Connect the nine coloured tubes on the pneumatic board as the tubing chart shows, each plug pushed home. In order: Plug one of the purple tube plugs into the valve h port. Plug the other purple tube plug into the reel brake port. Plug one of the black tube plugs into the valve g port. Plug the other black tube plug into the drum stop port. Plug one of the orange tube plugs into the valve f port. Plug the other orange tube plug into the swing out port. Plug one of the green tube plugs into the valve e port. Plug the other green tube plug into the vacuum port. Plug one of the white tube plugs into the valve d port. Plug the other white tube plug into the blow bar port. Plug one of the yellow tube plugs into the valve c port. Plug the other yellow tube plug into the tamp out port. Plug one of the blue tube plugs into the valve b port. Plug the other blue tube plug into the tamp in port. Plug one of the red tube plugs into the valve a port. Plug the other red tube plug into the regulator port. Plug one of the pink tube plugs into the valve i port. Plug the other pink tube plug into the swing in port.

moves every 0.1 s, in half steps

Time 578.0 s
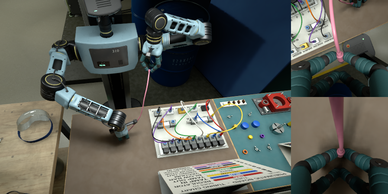C555 R476725343500599513539511409005t519491630i519512631m481505630r481495630e408647363 L512646393496599485404500528007t518512630i519489631m481495630r481505630e574626433

R499488501e500488503
R496472502 L497500500
R496446502 L491500489497498500500
R490424499500502497500 L483504477493494499500
R478408491500506492500 L470506450487488499500
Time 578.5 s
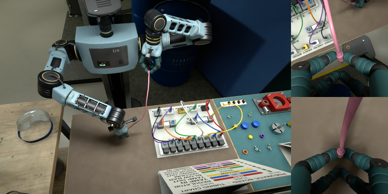C555 R475717343501599512539511409005t519491630i519512631m481505630r481495630e406642363 L511646390496599483403500526007t518512630i519489631m481495630r481505630e574626432

R460404482501510487500e437458507 L457510428482482499500
R438406470500514479500e410462510 L446512407479478500500t501489495i500516492m500516491r500484491
R421410462500518473500e389470515 L442516398474476498500t501486494i500520490m500519489r500481489
R409414457501522469500e378480521 L439516392473474500500t500484492i500523487m500523486r500477486
R405416456500524467500 L439516392470474500500t500482490i500527485m500526483r500474483
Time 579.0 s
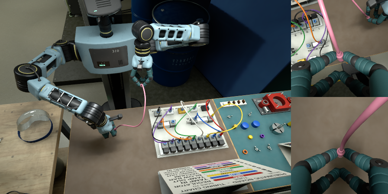C555 R463698336519598511530505405005t519491630i519512631m481505630r481495630e388635365 L501649371501595469401504510006t518511630i519489631m481495630r481505630e567621422

R405416456500524467500 L440516391470474500500t500480489i500530482m500528480r500472480e441470443
R405416456500524467500 L440516391470474500500t500478488i500533479m500531477r500469477e435472443
R405416456501524466500 L441516389470474500500t500479488e430476444
R406416455501524466500 L440516388470474500500e424482441
R406418455501524466500 L440516388470474500500e418486441
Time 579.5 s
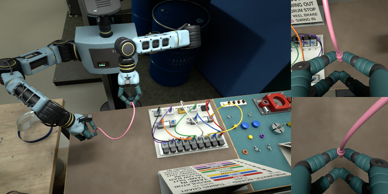C555 R444681326543590506514500401005t519491630i519512631m481505630r481495630e365635373 L490652347509588454401505491005t518511629i519489631m481495630r481505630e553615410

R406418455500524467500 L440516388472474498500
R407418456500524467500 L443516388470474500500
R410416456500524467500 L443516388470474500500
R415420457500524467500 L444516392472476501500
R420424460499522469500 L449514399473478500500
